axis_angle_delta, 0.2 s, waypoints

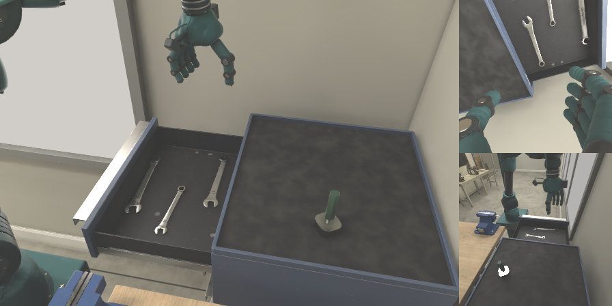R 431 -350 347, 11 -7 -99, 30 95 -3, 90, tips 0 -59 145, 35 50 146, 12 50 146, -12 50 146, -35 50 146. Camera -331 -555 746, 77 15 -63, 20 -98 1

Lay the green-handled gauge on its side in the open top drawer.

position: -2.3 -4.8 -1.1; rotation: -0.15 -0.23 -0.96 7.8; gripper: 7.3; thumb: 0.0 0.8 0.0; index: 0.0 -1.1 0.0; middle: 0.0 -1.1 0.0; ring: 0.0 -1.1 0.0; little: 0.0 -1.1 0.0
